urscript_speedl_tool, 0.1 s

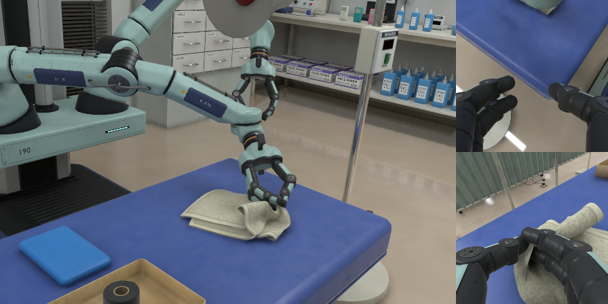R 149 513 1016, 26 45 -85, -96 23 -17, 0, tips 0 -15 175, 15 -5 173, -15 7 177. L 114 415 1443, -3 84 -54, -100 -1 4, 45, tips 0 34 176, 15 -33 178, -15 -33 178. Camera 569, 2 36 93, 100 -7 0

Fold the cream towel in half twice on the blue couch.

speedl(in_tool([0.009, -0.002, -0.004, 0.00, 0.00, 0.00]), a=5) # right
rq_move(255) # right
set_thumb([0.000, 0.000, 0.000]) # right
set_index([0.000, 0.000, 0.000]) # right
set_middle([0.000, 0.000, 0.000]) # right
speedl(in_tool([0.000, 0.000, 0.000, 0.00, 0.00, 0.00]), a=5) # left
rq_move(178) # left
set_thumb([0.000, 0.000, 0.000]) # left
set_index([0.000, -0.013, 0.007]) # left
set_middle([0.000, -0.015, 0.003]) # left
